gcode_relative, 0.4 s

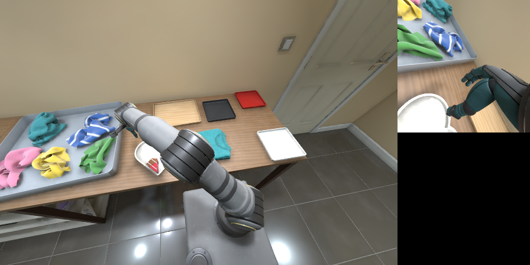R 470 394 167, 0 0 -100, 87 49 0, 60, tips 13 3 104, 18 75 105, 3 76 105. Base. Head -10 52. Camera 14 147 676, 61 -11 -79, -17 -98 0

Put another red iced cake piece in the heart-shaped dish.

G91 G1 X0.2 Y-0.2 Z0.0 A0.0 B0.0 C0.0 S60.4
M100 (base) -2.4 18.0 0.0
